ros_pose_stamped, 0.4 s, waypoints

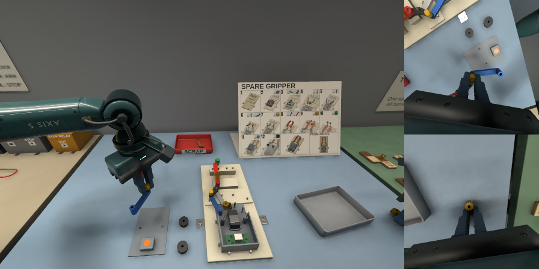R 332 -559 13, 1 -1 -100, 15 -99 1, 11. L 400 121 111, 0 -1 -100, -76 65 0, 12. Base. Camera 118 -5 444, 84 -5 -54, -6 -100 0
right_pose: {position: {x: 0.3319, y: -0.5595, z: 0.0127}, orientation: {x: 0.997, y: 0.073, z: 0.006, w: 0.005}}
right_gripper: {position: 0.0109}
left_pose: {position: {x: 0.4003, y: 0.1209, z: 0.1112}, orientation: {x: 0.416, y: -0.909, z: 0.003, w: 0.003}}
left_gripper: {position: 0.0121}
base: {forward: 0.0000, left: 0.0000, turn_left: 0.000}

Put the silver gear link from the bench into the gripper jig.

right_pose: {position: {x: 0.3310, y: -0.5594, z: 0.0245}, orientation: {x: 0.997, y: 0.073, z: 0.007, w: 0.005}}
right_gripper: {position: 0.0000}
left_pose: {position: {x: 0.4005, y: 0.1209, z: 0.1116}, orientation: {x: 0.416, y: -0.909, z: 0.003, w: 0.002}}
left_gripper: {position: 0.0000}
